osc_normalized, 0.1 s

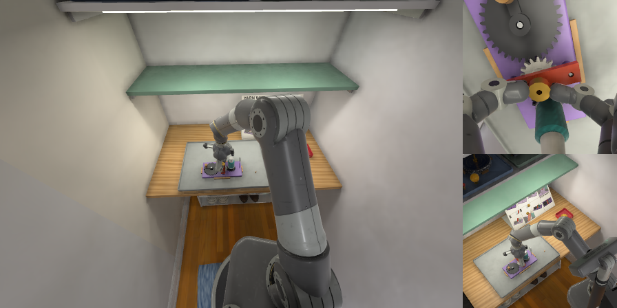R 547 316 61, 0 0 -100, 99 -12 0, 21, tips 0 -24 158, 30 104 173, 0 21 159, -30 98 175. Base. Camera 17 170 786, 65 12 -75, 18 -98 0

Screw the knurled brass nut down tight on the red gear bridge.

[0.000, 0.000, 0.000, 0.001, 0.001, -0.145, 0.91, 0.000, -0.015, 0.007, 0.000, -0.010, 0.008, 0.000, 0.014, 0.007, 0.000, 0.000, 0.000, 0.000, 0.000, 0.000]
